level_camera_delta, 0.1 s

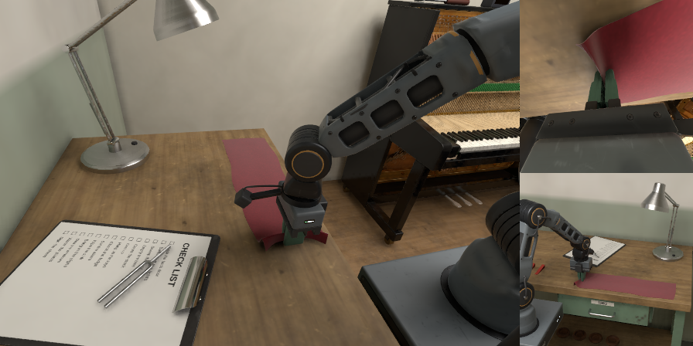R 89 398 382, 0 100 1, -23 -1 97, 3. Camera 412, 4 55 83, 100 -6 0

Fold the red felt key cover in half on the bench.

R499495503500500500500
